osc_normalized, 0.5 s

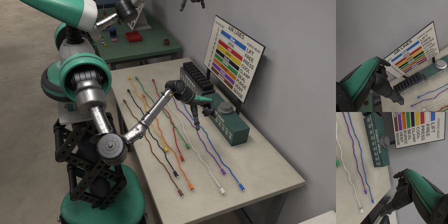R 464 -393 249, 21 -52 -83, 90 44 -5, 72, tips 15 -12 123, 15 106 124, 6 44 74, -10 40 66, -21 39 60. L 598 78 571, 0 0 -100, -100 0 0, 72, tips 15 12 123, 15 -106 124, 6 -44 74, -10 -40 66, -21 -39 59. Base. Camera 6 -1169 982, 27 74 -61, 94 -35 0

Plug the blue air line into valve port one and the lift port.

[-0.046, 0.082, -0.068, 0.274, 0.068, -0.163, -0.50, 0.000, 0.000, 0.000, 0.000, 0.000, 0.000, 0.000, 0.000, 0.000, 0.000, 0.000, 0.000, 0.000, 0.000, 0.000, 0.000, 0.000, 0.000, 0.000, 0.000, 0.000, -0.50, 0.000, 0.000, 0.000, 0.000, 0.000, 0.000, 0.000, 0.000, 0.000, 0.000, 0.000, 0.000, 0.000, 0.000, 0.000, 0.000, 0.000, 0.000]
